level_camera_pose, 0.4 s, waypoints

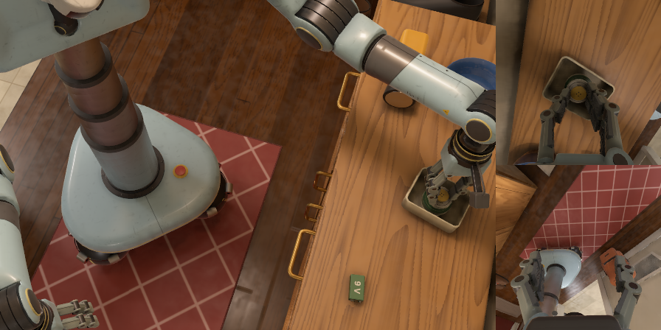R -337 1025 135, -1 100 2, -89 0 -46, 104. L 369 974 383, -3 99 -16, -100 -2 5, 27. Camera 1847, 0 91 41, 100 0 0
R416756284499600502411500454104 L592744346497599484400498505027

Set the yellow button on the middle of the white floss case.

L592744346498599484400499505037
